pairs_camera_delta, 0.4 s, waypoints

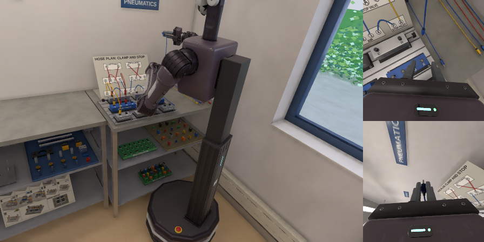R -116 -605 1590, -93 -28 24, -1 68 73, 13. L -137 -222 1594, -12 40 91, 99 11 9, 40. Base. Camera 1612, 14 -85 -51

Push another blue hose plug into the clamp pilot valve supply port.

R: position x=-1 y=+1 z=-1 rotation rx=+0.0 ry=-0.1 rz=+0.0 grip=-13 | L: position x=+0 y=+0 z=+0 | base forward=+0 left=+0 turn_left=+0.0
